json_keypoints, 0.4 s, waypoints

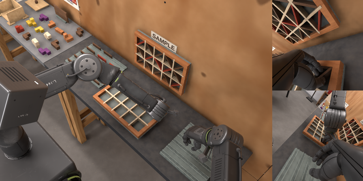R 500 -253 130, 0 0 -100, 17 99 0, 14, tips 13 26 104, 20 53 105, 5 53 105, -9 33 55, -17 33 50. L 583 -13 30, 6 10 -99, -69 -72 -11, 10, tips 13 -28 103, 19 -51 105, 5 -51 104, -9 -34 55, -18 -33 49. Base. Camera 41 -435 995, 45 45 -78, 71 -70 0
{"right": {"points": [500.5, -253.2, 250.3, 497.2, -269.6, 130.2, 503.0, -236.2, 130.3], "thumb": [13.0, 26.2, 104.4], "index": [19.5, 52.6, 105.0], "middle": [5.3, 52.8, 104.8], "ring": [-8.5, 33.4, 55.2], "little": [-17.4, 32.8, 50.0]}, "left": {"points": [574.9, -24.6, 149.6, 572.2, -23.9, 28.7, 593.1, -2.0, 32.2], "thumb": [13.1, -28.1, 103.3], "index": [19.4, -51.0, 104.6], "middle": [5.5, -51.2, 104.4], "ring": [-8.5, -33.6, 54.7], "little": [-17.9, -33.0, 49.2]}, "base": [0.0, 0.0, 0.000]}

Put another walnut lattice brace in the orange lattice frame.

{"right": {"points": [500.1, -253.1, 250.5, 496.9, -269.6, 130.5, 502.7, -235.9, 130.5], "thumb": [13.1, 26.0, 104.5], "index": [19.1, 52.4, 105.0], "ring": [-8.6, 33.5, 54.8], "little": [-17.7, 32.8, 50.3]}, "left": {"points": [606.6, 131.1, 177.8, 597.6, 129.7, 56.9, 627.9, 147.0, 59.5], "thumb": [12.4, -25.2, 104.6], "index": [20.2, -53.0, 105.3], "middle": [5.5, -53.3, 105.2], "ring": [-8.5, -33.6, 54.9], "little": [-18.0, -33.0, 49.6]}}
